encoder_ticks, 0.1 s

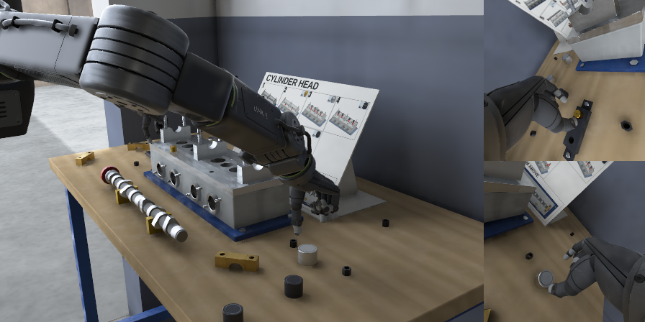R joints 92 75 -121 101 62 -28 34, 510 -379 74, 0 0 -100, 98 18 0, 36, tips 13 6 105, 13 73 105, 5 37 62, -8 34 56, -18 33 50. L joints 67 71 -91 86 104 -33 -32, 527 380 61, 0 0 -100, -83 56 0, 21, tips 13 -16 104, 13 -62 105, 5 -37 62, -9 -33 55, -18 -32 50. Torso joints 782. Base. Camera 4 -1003 442, 49 82 -30, 85 -52 -3
3100,2901,673,3199,2757,1731,2430,36,13,6,105,13,73,105,5,37,62,-8,34,56,-18,33,50,2813,2859,1018,3028,3231,1668,1688,21,13,-16,104,13,-62,105,5,-37,62,-9,-33,55,-18,-32,50,782,0,0,2048

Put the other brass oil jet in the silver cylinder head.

3100,2901,673,3199,2757,1731,2430,36,13,6,105,13,73,105,5,37,63,-8,34,56,-18,34,50,2776,2839,1018,3002,3243,1702,1662,18,13,-19,104,13,-59,105,5,-37,62,-9,-33,55,-18,-32,50,782,0,0,2048
